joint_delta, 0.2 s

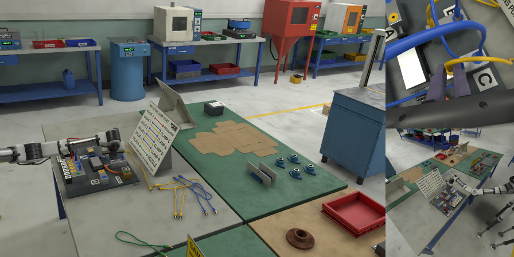R joints -44 67 63 57 -18 -96 -85, 876 350 93, 5 61 -79, 100 -8 0, 12. Torso joints 682. Base. Camera 681 -1235 1003, 34 84 -43, 93 -35 5

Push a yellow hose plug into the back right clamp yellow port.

R498498501502501500500488 B500500500
